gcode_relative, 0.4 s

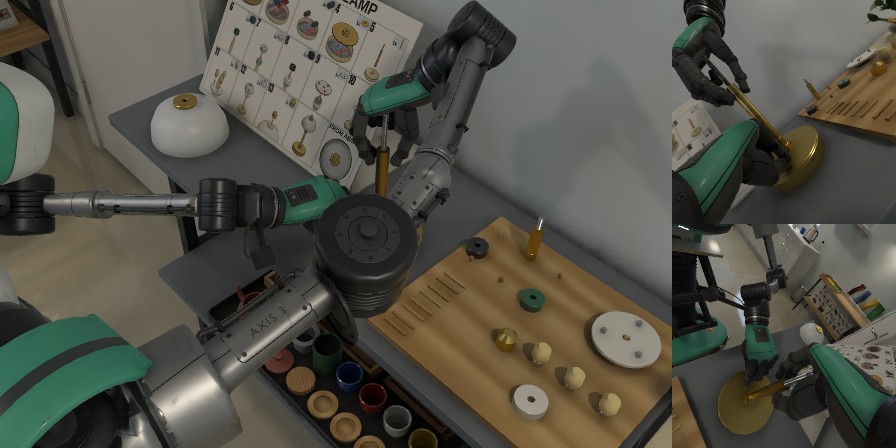R 606 -114 159, 0 -1 -100, -36 93 -1, 19, tips 15 30 124, 24 64 125, 7 63 126, -10 40 66, -21 39 59. L 563 -95 21, 45 -24 -86, -76 40 -51, 0, tips 10 -52 119, 16 -57 127, 6 -44 69, -10 -42 61, -21 -40 56. Base. Camera -13 -540 770, 55 45 -71, 64 -77 1

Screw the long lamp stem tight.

T1 G91 G1 X0.4 Y-0.6 Z-0.2 A0.0 B-0.2 C-1.5 S0.0
T1 M100 (thumb) -0.2 4.9 0.0
T1 M100 (index) 0.0 -4.0 0.0
T1 M100 (middle) 0.0 -7.4 -0.9
T2 G91 G1 X0.0 Y0.0 Z0.0 A0.0 B0.0 C0.0 S0.4
